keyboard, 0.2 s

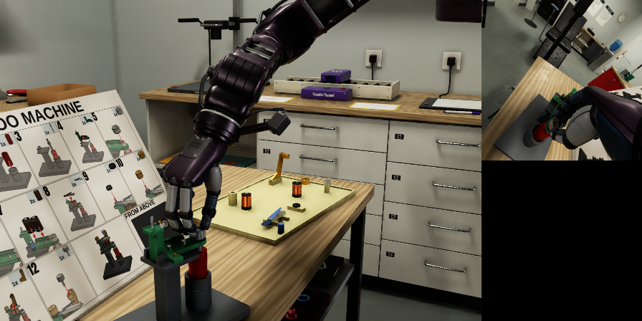R -58 270 652, 1 100 0, -67 0 -74, 13, tips 13 26 104, 21 53 105, 5 52 104, -8 35 48, -18 34 43. Base. Camera 402, 0 27 96, 100 0 0

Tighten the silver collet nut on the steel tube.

> r1 e12 x13
